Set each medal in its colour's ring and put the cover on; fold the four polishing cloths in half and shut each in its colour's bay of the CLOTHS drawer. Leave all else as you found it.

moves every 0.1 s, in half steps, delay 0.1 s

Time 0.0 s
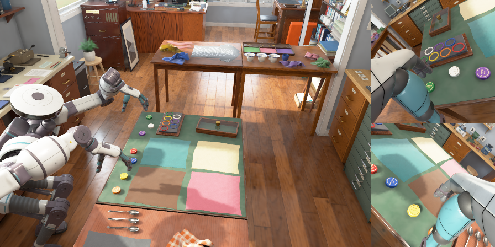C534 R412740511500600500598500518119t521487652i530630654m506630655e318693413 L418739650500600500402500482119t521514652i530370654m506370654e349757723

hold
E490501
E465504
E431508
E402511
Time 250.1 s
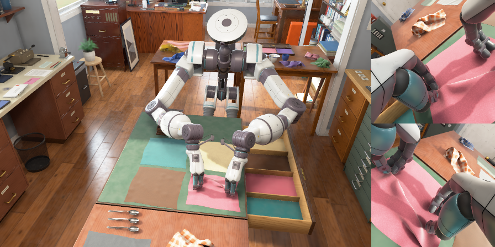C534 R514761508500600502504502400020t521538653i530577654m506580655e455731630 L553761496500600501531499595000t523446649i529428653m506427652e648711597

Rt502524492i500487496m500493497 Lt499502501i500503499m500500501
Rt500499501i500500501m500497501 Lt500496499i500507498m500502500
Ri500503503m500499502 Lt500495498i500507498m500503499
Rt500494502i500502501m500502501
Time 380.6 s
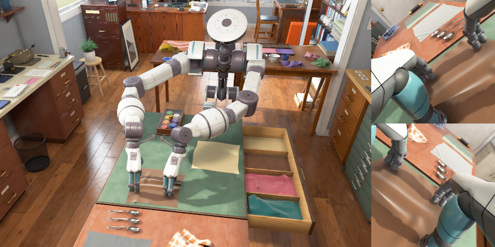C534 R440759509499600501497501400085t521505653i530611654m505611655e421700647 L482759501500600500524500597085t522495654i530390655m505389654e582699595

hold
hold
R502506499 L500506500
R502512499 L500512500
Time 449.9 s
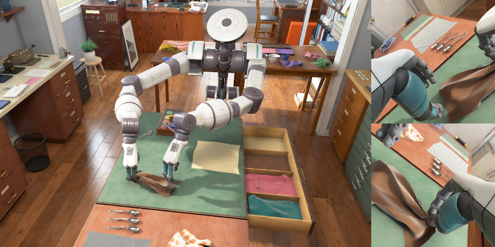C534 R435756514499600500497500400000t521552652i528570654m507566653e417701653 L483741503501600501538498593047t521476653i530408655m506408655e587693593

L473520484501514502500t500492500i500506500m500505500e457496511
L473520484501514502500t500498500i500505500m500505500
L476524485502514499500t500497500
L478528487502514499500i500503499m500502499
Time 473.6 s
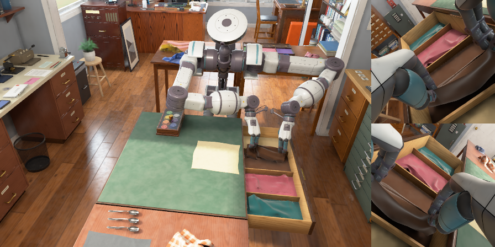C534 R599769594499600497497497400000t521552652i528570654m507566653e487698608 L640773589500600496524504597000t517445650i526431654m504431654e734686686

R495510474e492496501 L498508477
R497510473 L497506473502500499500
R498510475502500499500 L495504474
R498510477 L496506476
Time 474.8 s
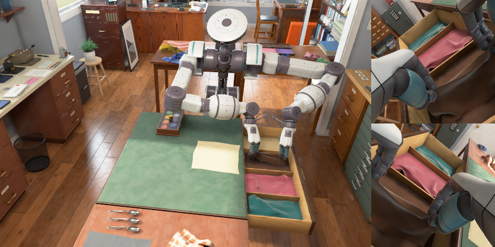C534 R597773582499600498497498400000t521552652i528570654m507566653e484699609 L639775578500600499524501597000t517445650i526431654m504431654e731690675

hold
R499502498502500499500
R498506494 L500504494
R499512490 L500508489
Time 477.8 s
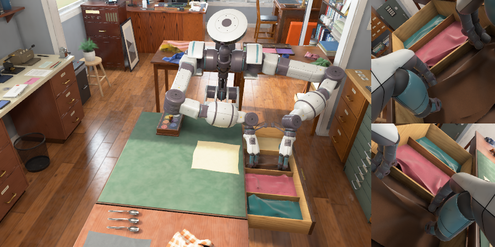C534 R595784573500600503497503400025t522535653i530581655m506580655e483705610 L638785570501600502524498597026t521466653i530419655m506419655e728693666

R500498500 L499498498t500499500
R500496500 L501496497
R502494499 L502494499
R501492497 L500492500
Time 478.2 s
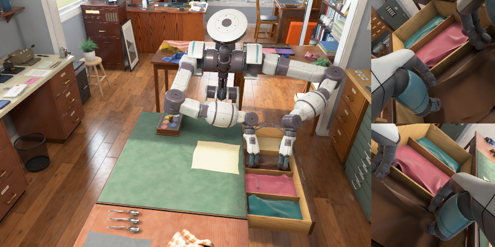C534 R595783573500600503497503400024t522536653i530580655m506580655e483704610 L638784570501600502524498597024t522464653i530420655m506420655e728693666

R499488498 L498488501
R499484496 L499484498
R501478496e501482497 L501480497
R501472497 L502474499
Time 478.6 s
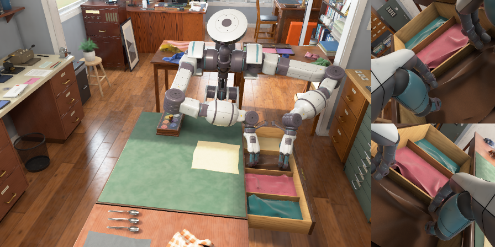C534 R595781572500600503497503400024t522536653i530580655m506580655e483703610 L638782570501600502524498597024t521464653i530420655m506420655e728692667

R500470500t500499500i500501500m500501500 L502468499t500501500i500499500m500499500
R499472503498500501500t500497500i500503500m500503500 L502470499t500503500i500497500m500497500
R499472504496500501500t500499500i500501500m500501500 L500472500498500501500
R502466506494500502500t500496500i500504500m500504500e499476496 L499468503496498501500
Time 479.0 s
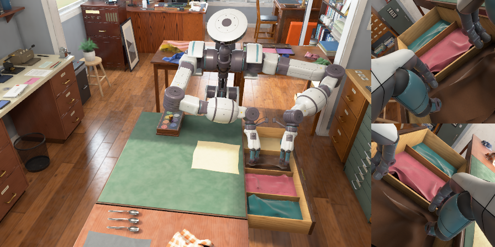C534 R595775572500600502497502400027t521534653i530582655m506582655e482700609 L638775570501600501524499597028t521466653i530418655m506418655e729691668

R501458510494500502500t500494500i500506500m500506500e499470496 L499458504496498501500
R503454516496500501500e503474497 L499454509496500501500t500504500i500497500m500497500
R503456520496500501500e501476497 L498454513496500499500t500505500i500495500m500495500
R504460522e501476497 L500456517496500499500
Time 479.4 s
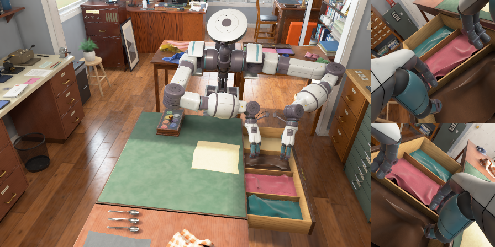C534 R596766575499600498497498400039t521528653i530587655m506588655e482695609 L638767571500600498524502597033t521469653i530416655m506415655e730689671

R504458524498500501500e501476497 L502456516
R504458522498500501500e501476497 L502456518498500501500
R502460523498500501500e499476498 L503460520498500501500
R502464518498500501500 L503464520
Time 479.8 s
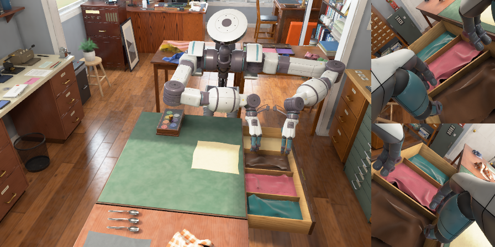C534 R596757579499600496497496400040t521528653i530588655m506588655e483690608 L639758575500600496523504597040t521472653i530412655m506412655e732687676

R504472518498500501500 L502466516498500501500
R505482513 L500474511
R503488509 L500484506
R503494503
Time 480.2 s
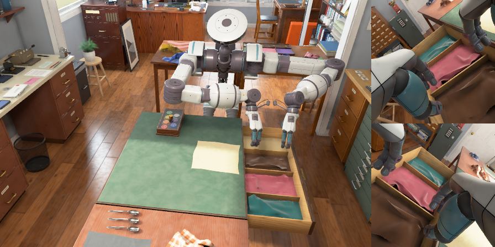C534 R597752583499600495497495400040t521528653i530588655m506588655e483687608 L639751578499600494524506597040t521472653i530412655m506412655e733685681

L501498502
hold
hold
R489494498t500499500m500501500 L490496495
R477490495t500496500i500504500m500504500 L480490492t500504500i500496500m500496500
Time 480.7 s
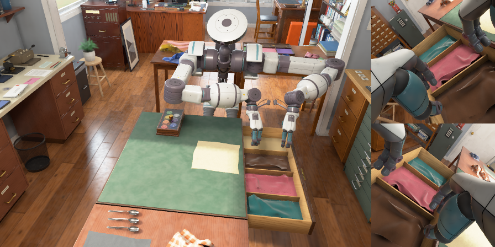C534 R597751583499600495497495400040t521528653i530588655m506588655e484686608 L639751578499600495524505597040t521472653i530412655m506412655e733685681

R463486492502500499500t500492500i500508500m500508500 L466484487502502499500t500508500i500493500m500493500
R454484489t500490500i500510500m500510500e450484514 L454482484t500510500i500490500m500490500
R440482485504500499500t500489500i500511500m500511500e439480520 L443482482504500499500t500511500i500489500m500489500
R431482484t500490500i500509500m500509500e430484525 L435480485t500510500i500490500m500491500e474500426
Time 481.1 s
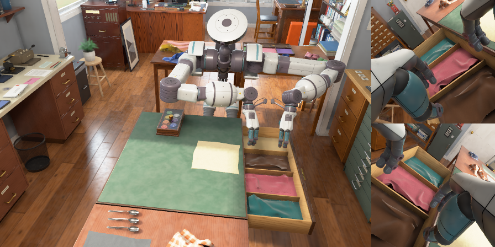C534 R591749581499600496497496400054t521521653i530595655m506595655e476684610 L632748576499600496524505597053t521478653i530405655m506405655e731686674

R424484484504500501500e425490529 L429484485502500499500i500494499
R424486484e430490531 L428488488502500499500
R423492487e427494534 L426496488
R423496487e424496538 L424498484
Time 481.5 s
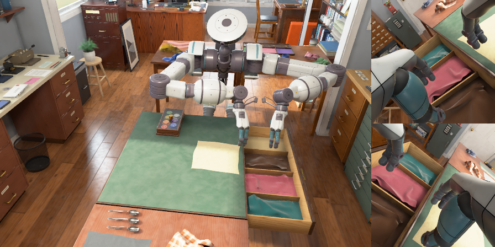C534 R575745578499600498497498400072t521512653i530604655m506604655e461682615 L618745573500600498524502597071t521488653i530396654m506396655e725686659

R422500489e429500540 L423502485
R421498488502500499500e433498543 L421500486
R422500489e433498545 L419502486500500500500
R421502492e432500547 L419504486502500499500
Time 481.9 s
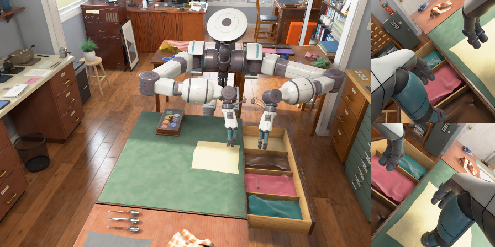C534 R559744576499600498497498400072t521512653i530604655m506604655e446681624 L602744570500600498524502597072t521488653i530396654m506396655e716687642

R422500489e436498548 L421500486
R423500487e441498549 L421498488
R422500490e438500554 L423498487
R421502492502500499500e443502554 L425500486
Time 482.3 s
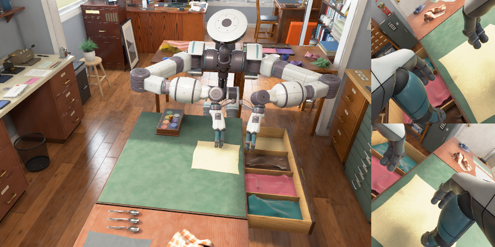C534 R543745574499600499497499400072t521512653i530604655m506604655e433681634 L585745567500600499524501597072t521488653i530396654m506396655e703689627

R423508491e445504555 L428504487500500500500
R428516489e457508547 L435512489
R444522492e465510540 L446518492500500500500
R459532498e473518531 L459534498
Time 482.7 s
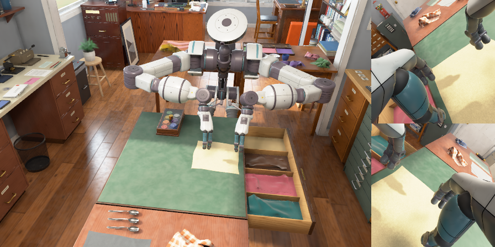C534 R527746572500600499497499400072t521512653i530604655m506604655e422681645 L570745564500600499524501597072t521488653i530396654m506396655e690690615

R472528499e484512521 L471532496
R482532502 L480534498
R487526500 L489524498
R492518501 L491518499
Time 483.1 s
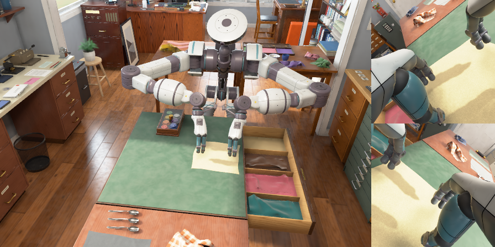C534 R520753572500600500497500400072t521512653i530604655m506604655e417685650 L563752564501600500524500597072t521488653i530396654m506396655e684694611

R496508501
hold
hold
hold
